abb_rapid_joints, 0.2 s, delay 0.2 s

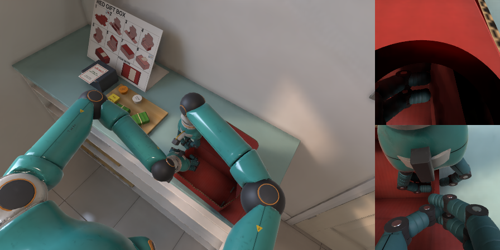R joints 114 21 -76 69 92 -89 -17, 514 89 929, 3 0 -100, 1 100 0, 0, tips 0 3 142, 12 -4 143, -12 -5 143. L joints 93 48 -88 122 32 -87 15, 512 85 837, 67 4 -74, -4 100 2, 14, tips 0 16 130, 12 -15 131, -12 -15 130. Torso joints 430. Base. Camera 158 -110 1645, 49 29 -82, 59 -80 7
T_ROB_R: MoveAbsJ [113.8,20.7,-75.7,68.8,92.4,-89.3,-17.2], vmax, fine, tool0;
T_ROB_R: g_MoveTo 0.0;
T_ROB_R: Set_thumb [0.0,3.4,141.6];
T_ROB_R: Set_index [11.5,-3.7,142.8];
T_ROB_R: Set_middle [-11.5,-5.2,142.6];
T_ROB_L: MoveAbsJ [93.3,47.7,-87.6,122.3,31.9,-87.1,15.4], vmax, fine, tool0;
T_ROB_L: g_MoveTo 14.4;
T_ROB_L: Set_thumb [0.0,16.2,129.5];
T_ROB_L: Set_index [11.5,-15.4,131.0];
T_ROB_L: Set_middle [-11.5,-15.2,130.4];
Set_torso [430.2];
Set_base [0.0,0.0,0.0];

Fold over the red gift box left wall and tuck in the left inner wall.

T_ROB_R: MoveAbsJ [113.7,20.6,-75.8,68.7,92.3,-89.2,-17.3], vmax, fine, tool0;
T_ROB_R: Set_thumb [0.0,-5.6,145.9];
T_ROB_R: Set_index [11.5,3.7,147.1];
T_ROB_R: Set_middle [-11.5,4.5,146.8];
T_ROB_L: MoveAbsJ [93.1,47.7,-87.8,122.3,31.4,-87.0,15.5], vmax, fine, tool0;
T_ROB_L: g_MoveTo 21.4;
T_ROB_L: Set_thumb [0.0,20.6,129.5];
T_ROB_L: Set_index [11.5,-18.8,129.9];
T_ROB_L: Set_middle [-11.5,-19.2,130.4];
Set_base [0.2,-0.1,0.0];
